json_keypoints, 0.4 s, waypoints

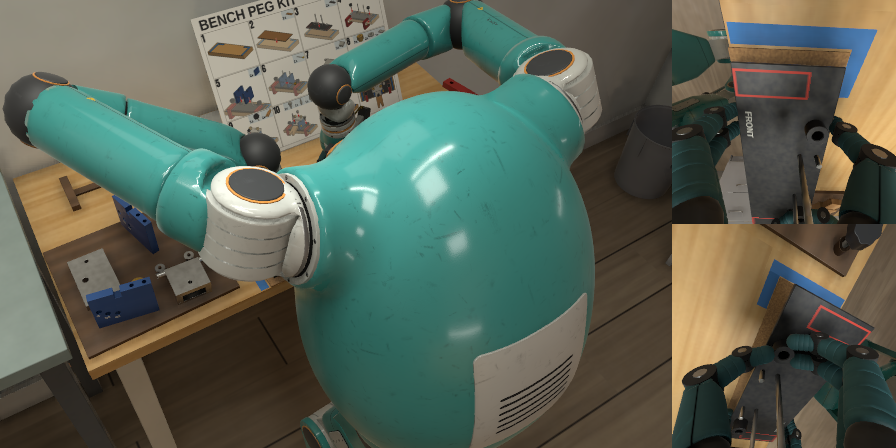R 298 -84 73, -8 -20 -98, -88 -44 16, 12, tips 0 -18 130, 12 11 131, -12 13 132. L 268 73 34, 0 -21 -98, 100 -2 1, 93, tips 0 57 146, 12 -54 146, -12 -54 146. Base. Camera -391 417 934, 54 -37 -75, -53 -85 3
{"right": {"points": [307.2, -59.8, 189.9, 312.0, -76.5, 70.1, 283.4, -90.9, 75.3], "thumb": [0.0, -17.6, 129.6], "index": [11.5, 10.9, 131.1], "middle": [-11.5, 12.9, 131.9]}, "left": {"points": [268.2, 97.6, 151.4, 325.1, 71.4, 34.5, 211.8, 74.2, 33.6], "thumb": [0.0, 56.6, 145.6], "index": [11.5, -53.9, 146.5], "middle": [-11.5, -53.8, 146.5]}, "base": [0.0, 0.0, 0.000]}

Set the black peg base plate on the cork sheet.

{"right": {"points": [308.0, -59.5, 184.4, 304.3, -78.2, 65.5, 286.8, -87.0, 69.1], "thumb": [0.0, -0.6, 118.3], "index": [11.5, -4.0, 120.7], "middle": [-11.5, -5.1, 116.9]}, "left": {"points": [268.7, 99.1, 144.1, 315.4, 72.9, 25.9, 216.9, 75.2, 27.6], "thumb": [0.0, 18.6, 141.7], "index": [11.5, -22.5, 144.3], "middle": [-11.5, -22.9, 144.4]}}
